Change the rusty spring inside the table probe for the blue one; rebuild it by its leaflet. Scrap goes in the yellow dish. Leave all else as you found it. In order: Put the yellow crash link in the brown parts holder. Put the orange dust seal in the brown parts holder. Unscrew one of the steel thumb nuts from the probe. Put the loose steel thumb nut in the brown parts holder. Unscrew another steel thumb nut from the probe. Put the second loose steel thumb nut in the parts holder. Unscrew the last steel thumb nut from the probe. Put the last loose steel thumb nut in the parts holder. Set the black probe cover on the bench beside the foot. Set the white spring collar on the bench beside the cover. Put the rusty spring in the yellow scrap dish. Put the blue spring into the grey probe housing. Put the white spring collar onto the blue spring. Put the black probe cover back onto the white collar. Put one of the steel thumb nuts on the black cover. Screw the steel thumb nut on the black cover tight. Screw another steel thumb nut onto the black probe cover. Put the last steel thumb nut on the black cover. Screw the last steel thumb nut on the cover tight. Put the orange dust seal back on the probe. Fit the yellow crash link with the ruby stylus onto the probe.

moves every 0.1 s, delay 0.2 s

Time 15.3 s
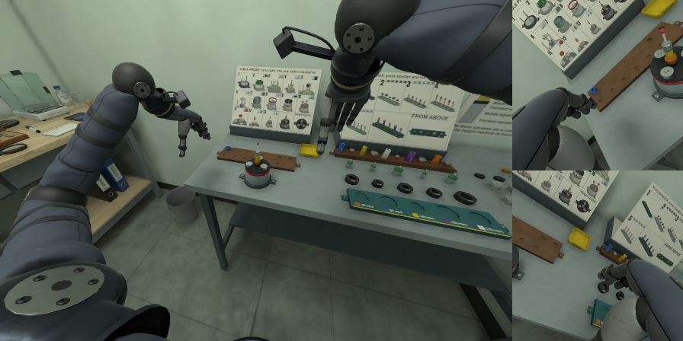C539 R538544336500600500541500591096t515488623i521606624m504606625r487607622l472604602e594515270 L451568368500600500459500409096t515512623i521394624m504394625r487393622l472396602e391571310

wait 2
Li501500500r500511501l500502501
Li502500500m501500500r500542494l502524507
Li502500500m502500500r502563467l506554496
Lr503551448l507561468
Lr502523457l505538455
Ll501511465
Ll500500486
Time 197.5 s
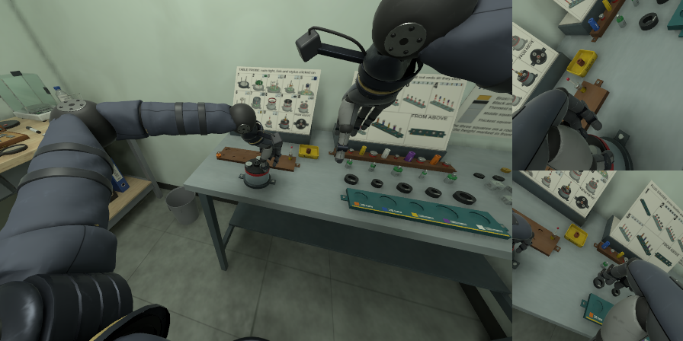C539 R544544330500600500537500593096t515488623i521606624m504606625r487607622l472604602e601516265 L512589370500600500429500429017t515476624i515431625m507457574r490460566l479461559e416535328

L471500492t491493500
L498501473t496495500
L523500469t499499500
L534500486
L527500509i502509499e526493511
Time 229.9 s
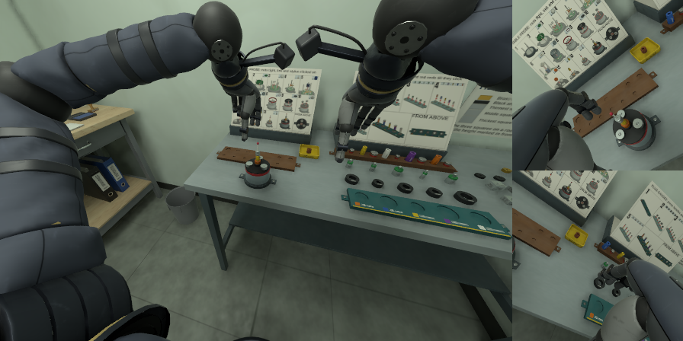C539 R544544330500600500537500593096t515488623i521606624m504606625r487607622l472604602e601516264 L495548357500600500474500403078t515500624i524407625m506407625r490460566l479461559e411519318

done
